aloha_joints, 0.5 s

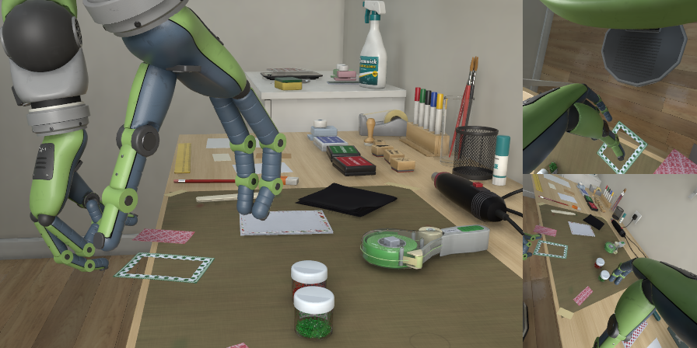R joints -62 19 -64 124 43 29 -79, 521 -182 167, -5 -4 -100, 74 67 -7, 118, tips 15 -28 141, 23 110 144, 6 111 144. L joints -10 29 25 137 -60 34 -45, 417 85 51, 50 39 -77, 45 64 62, 31, tips 15 -8 146, 15 -74 144, 6 -33 81. Torso joints 355. Camera 538 -588 303, 9 96 -25, 100 -9 0
[-0.173, 0.504, 0.429, 2.392, -1.056, 0.591, -0.782, 0.26, 0.015, -0.008, 0.146, 0.015, -0.074, 0.144, 0.006, -0.033, 0.081, -1.073, 0.334, -1.124, 2.159, 0.752, 0.513, -1.379, 1.00, 0.015, -0.028, 0.141, 0.023, 0.110, 0.144, 0.006, 0.111, 0.144, 0.355]

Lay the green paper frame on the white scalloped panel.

[-0.615, 0.775, 0.259, 2.542, -1.665, 0.919, -0.202, 0.27, 0.014, -0.007, 0.146, 0.015, -0.074, 0.144, 0.007, -0.034, 0.081, -1.071, 0.334, -1.123, 2.158, 0.754, 0.513, -1.381, 1.00, 0.015, -0.028, 0.141, 0.023, 0.110, 0.144, 0.006, 0.110, 0.144, 0.354]
